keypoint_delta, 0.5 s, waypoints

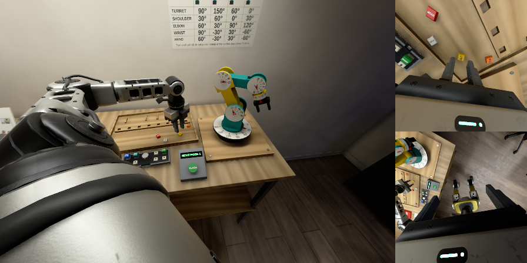R 284 -58 144, 0 100 0, 71 0 -71, 110. L -88 421 476, 0 100 0, 61 0 79, 28. Base. Head 45 43. Camera 478, 0 68 73, 100 0 0

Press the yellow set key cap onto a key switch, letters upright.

R500500500 L500533499501500503501501503 B500500500
